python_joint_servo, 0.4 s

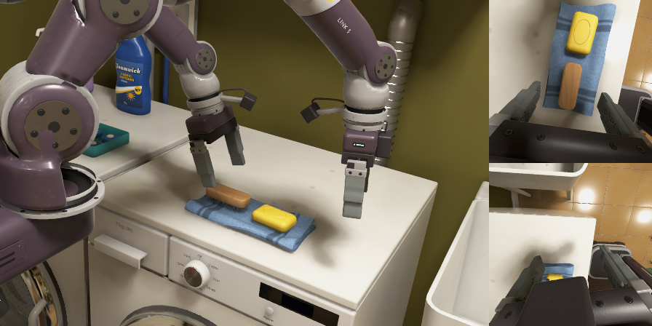R joints 34 30 28 72 -5 47 46, 449 -465 994, 1 -8 -100, -97 -24 1, 94. L joints -36 56 4 73 20 33 110, 493 -182 939, 10 -30 -95, -99 0 -10, 94. Torso joints 749. Camera -364 -692 1400, 80 44 -41, 51 -86 9
right.servo_j([0.588, 0.525, 0.483, 1.256, -0.086, 0.827, 0.800])
right.gripper.move(0.094)
left.servo_j([-0.635, 0.971, 0.078, 1.269, 0.346, 0.582, 1.919])
left.gripper.move(0.094)
torso.move(0.749)

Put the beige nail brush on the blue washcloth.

right.servo_j([0.587, 0.527, 0.482, 1.254, -0.086, 0.827, 0.800])
left.servo_j([-0.626, 0.748, 0.086, 1.443, 0.327, 0.629, 1.934])
